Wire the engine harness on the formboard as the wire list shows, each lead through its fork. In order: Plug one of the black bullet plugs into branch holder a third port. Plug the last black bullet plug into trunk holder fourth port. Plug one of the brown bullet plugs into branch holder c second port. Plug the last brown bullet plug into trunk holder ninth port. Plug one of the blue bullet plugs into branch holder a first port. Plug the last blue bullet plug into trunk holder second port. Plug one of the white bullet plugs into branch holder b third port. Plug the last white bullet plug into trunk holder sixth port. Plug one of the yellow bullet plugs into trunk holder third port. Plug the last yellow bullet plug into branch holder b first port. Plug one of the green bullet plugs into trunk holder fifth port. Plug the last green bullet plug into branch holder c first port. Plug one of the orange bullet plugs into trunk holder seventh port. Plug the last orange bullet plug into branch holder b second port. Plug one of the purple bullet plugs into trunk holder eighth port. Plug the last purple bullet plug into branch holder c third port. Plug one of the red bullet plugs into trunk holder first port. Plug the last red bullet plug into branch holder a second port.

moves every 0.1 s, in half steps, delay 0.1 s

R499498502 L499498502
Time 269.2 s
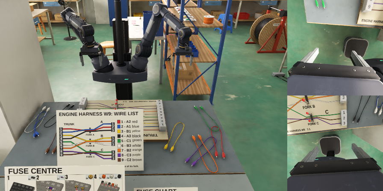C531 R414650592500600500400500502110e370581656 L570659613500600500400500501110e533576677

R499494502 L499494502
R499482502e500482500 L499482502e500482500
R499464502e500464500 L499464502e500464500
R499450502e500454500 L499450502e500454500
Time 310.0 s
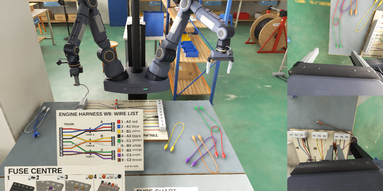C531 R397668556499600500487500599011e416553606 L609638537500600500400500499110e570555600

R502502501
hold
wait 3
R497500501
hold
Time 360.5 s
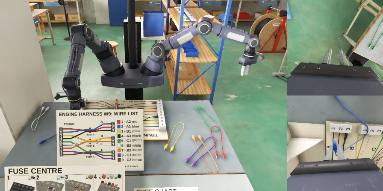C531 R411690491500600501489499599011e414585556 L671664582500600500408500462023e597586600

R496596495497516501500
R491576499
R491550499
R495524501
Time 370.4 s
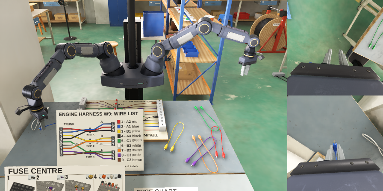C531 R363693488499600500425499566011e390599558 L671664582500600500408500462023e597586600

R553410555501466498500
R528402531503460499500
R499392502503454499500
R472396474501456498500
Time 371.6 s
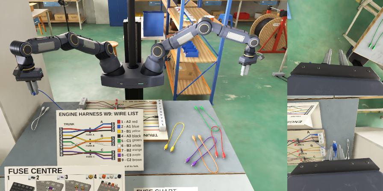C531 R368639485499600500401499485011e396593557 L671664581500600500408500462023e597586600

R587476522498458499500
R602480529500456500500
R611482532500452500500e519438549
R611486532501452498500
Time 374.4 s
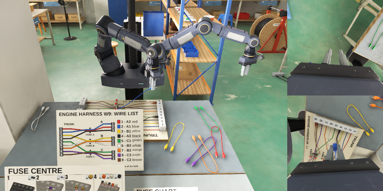C531 R517665531499600500537500407011e451580562 L671664581500600500408500462023e597586600

R528586515
R522580513
R516576512
R512574512
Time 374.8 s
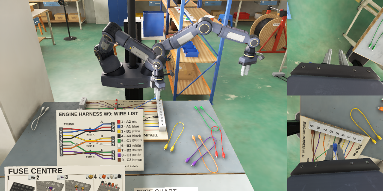C531 R523684534499600500537500407011e459588558 L671664582500600500408500462023e597586600

R509566508
R506560506
R502552497499502497500
R495546485499506497500
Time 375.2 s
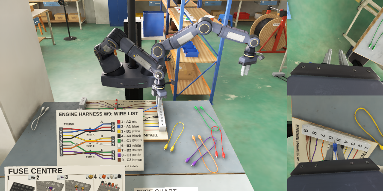C531 R525698535499600500537500407011e464595556 L671664582500600500408500462023e597586600

R486532466500514500500
R477514449500522500500
R472500439500526500500
R470498437500526500500
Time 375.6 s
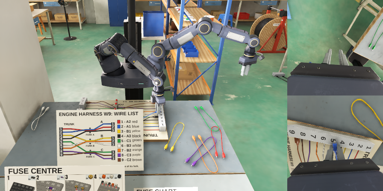C531 R522703527500600500526500403011e462600553 L671664581500600500408500462023e597586600

R471498436500528500500
R473500440498528499500
R475508448497522501500
R482518461499516502500
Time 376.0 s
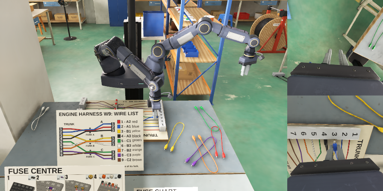C531 R516704513500600500506500400011e460604550 L671664582500600500408500462023e597586600

R490528478500510500500
R497534493
R499526502
hold
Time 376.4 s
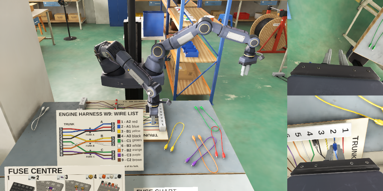C531 R515710509499600500501500400011e461609548 L671664582500600500408500462023e597586600

hold
hold
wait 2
R504494500
R510492499
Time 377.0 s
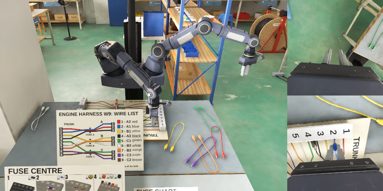C531 R515711509499600500501500400011e461609548 L671664582500600500408500462023e597586600

R513494501
R515498502
R517498503
R519498500
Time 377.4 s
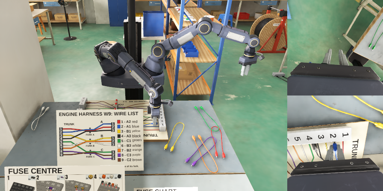C531 R518710509499600500501500400011e464611549 L671664582500600500407500462023e597586600

R521500501
R522500499
R517500499
R512500500
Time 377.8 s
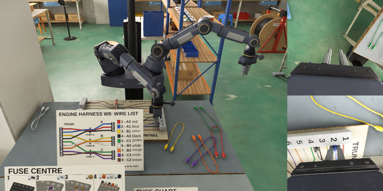C531 R520710509498600501501501400011e466613549 L671664582500600500407500462023e597586600

R507500500
R503500499
R498500499
R496500500
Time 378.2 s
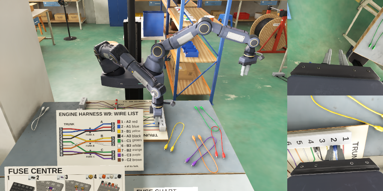C531 R520710509498600500501501400011e465612549 L671664582500600500408500462023e597586600

hold
hold
hold
R497500501498502499514
R496500500500502500512
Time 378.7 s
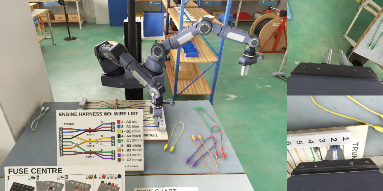C531 R520710509499600500501500400011e465611549 L671664582500600500408500462023e597586600

R496500500500500500500
hold
R499486502
R498462503
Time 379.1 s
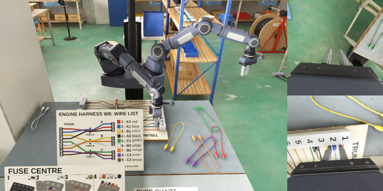C531 R519710509500600500500500400023e465611549 L671664581500600500407500462023e597586600

R489432503500504500500
R475406503500512500500
R452404502500524500500
R426424502500542500500
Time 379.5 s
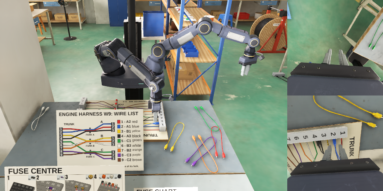C531 R516695509500600500494500400023e458598551 L671664581500600500407500462023e597586600

R407454502500554500500e435442510
R402476504500560500500
R402486504500562500500
R406490501500564500500
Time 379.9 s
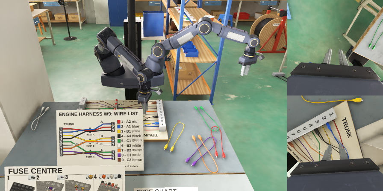C531 R500686509500600500462500407023e448589554 L671664582500600500408500462023e597586600

R407490500502564501500
R406492501502562501500
R403490502500562500500
R400488503500562500500
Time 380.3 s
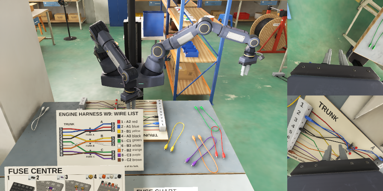C531 R478685508500600500421500439023e436579559 L671664582500600500408500462023e597586600

R398486502500562500500
R400488503500562500500
R400490503500562500500
R399490505500564500500
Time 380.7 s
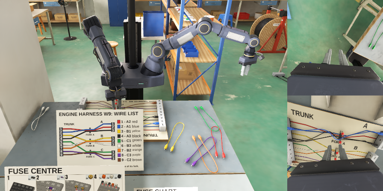C531 R460682508500600500403500475023e429575562 L671664582500600500408500462023e597586600

R402490504499564502500
R405490503500562500500
R402490504500562500500
R403490502500560500500
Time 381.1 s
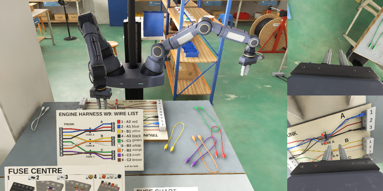C531 R437680509500600500404500527023e420571568 L671664582500600500408500462023e597586600

R402490499500562500500
R402488499500562500500
R401490501502562501500
R406490501500560500500
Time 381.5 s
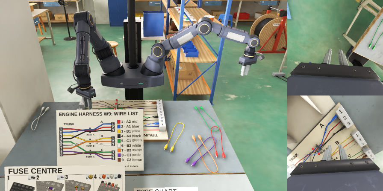C531 R416678508500600500426500567023e414570570 L671664582500600500408500462023e597586600

R407492500499562502500
R407492500499562502500
R410496497500564500500
R418500493500566500500
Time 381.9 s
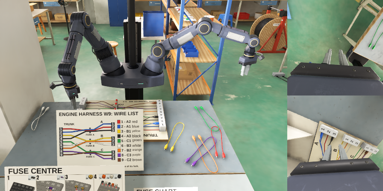C531 R397676508499600500463500593023e410572569 L671664582500600500408500462023e597586600

R430504488500566500500
R438508486499568502500
R448514485499568502500
R458518481497570501500
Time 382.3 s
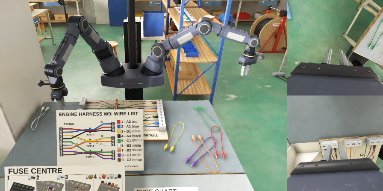C531 R384677506500600501505499600023e409575566 L671664582500600500408500462023e597586600

R463520480498570499500
R466522479500568500500
R468526476500570500500
R471530475500568500500
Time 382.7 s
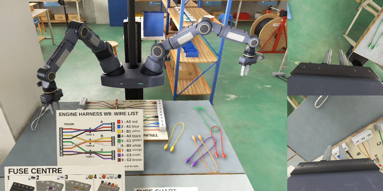C531 R375682500500600501559500581023e409585558 L671664582500600500408500462023e597586600

R470532477499566502500
R473534479497562501500
R477536484497550501500
R486536489500532500500
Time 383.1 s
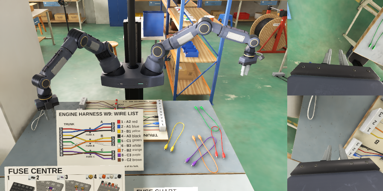C531 R369690495500600500589500545023e408594552 L671664582500600500407500462023e597586600

R493528496500516500500
hold
hold
hold
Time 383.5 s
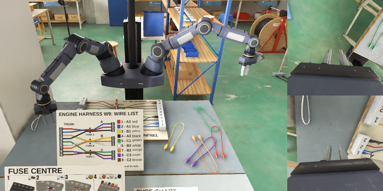C531 R368694494500600500594500535023e408597550 L671664582500600500408500462023e597586600

B500501497
B500504487
B501509472
B502514458
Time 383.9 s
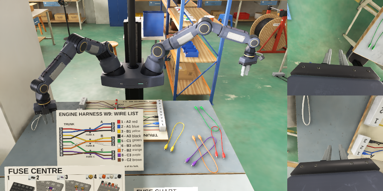C531 R367694496500600500594500534023e407597551 L670664579500600500407500463023e597586598

B503518446
B503521437
B503523429
B504524427
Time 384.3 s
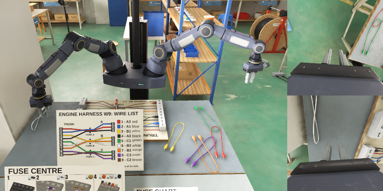C531 R352694516500600500599500517023e401597566 L665664545500600500402500480023e596586574

B504525424
B504523428
B503521433
B503519442
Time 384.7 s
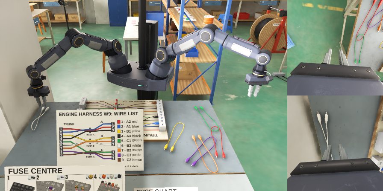C531 R339694545500600500600500495023e397597583 L651664505500600500400500502023e590586549

B502516451
B501512465
B500506481
hold
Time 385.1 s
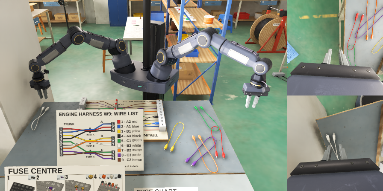C531 R334694563500600500599500483023e397597591 L639664484500600500401500514023e585586537

hold
hold
hold
R501526498500500500496
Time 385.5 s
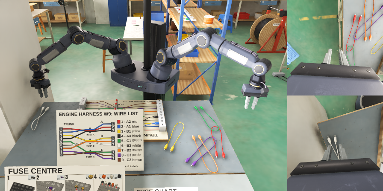C531 R334694564500600500598500482023e397597592 L638664484500600500401500515023e585586537

R500554496
R497570493498502499500
R496570495498502499506
R498564496
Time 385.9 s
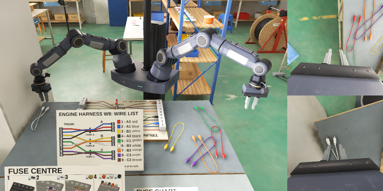C531 R334703562500600500598500482022e395603590 L639664484500600500401500515023e585586537

R499552497
R499538502
R498526503
R498522503
